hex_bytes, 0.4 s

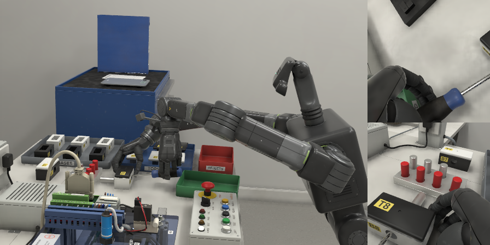R -175 590 1518, -4 85 -53, -100 -7 -3, 44, tips 15 19 124, 21 78 126, 4 77 125, -12 70 122, -28 86 110. L -33 559 1460, 9 93 35, 4 -35 94, 25, tips 15 -26 124, 23 -66 125, 8 -66 125, -10 -43 56, -22 -42 51. Camera 614, 1 25 97, 100 -4 0

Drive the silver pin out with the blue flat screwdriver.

800800800800800800B2080080080080080080080080080080080080080080080062D8277A980176C7C5E468127F67FA800800800800800800800800800800800800
